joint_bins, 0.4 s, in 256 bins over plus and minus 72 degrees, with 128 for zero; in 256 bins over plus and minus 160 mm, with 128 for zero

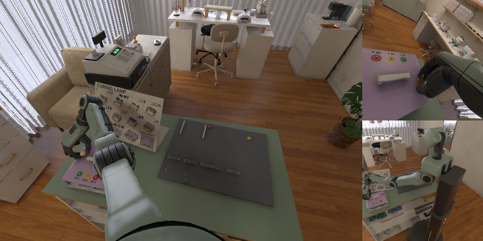R joints -22 56 38 39 -96 -92, 651 372 110, -1 3 -100, -46 89 3, 21, tips 19 36 148, 31 76 150, 9 76 150, -13 49 79. Torso joints 664. Base. Camera 110 -13 816, 69 -11 -72, -16 -99 0

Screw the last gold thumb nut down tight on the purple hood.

129 111 161 126 133 161 4 130 141 123 127 122 126 127 122 125 128 128 125 128 128 128 128
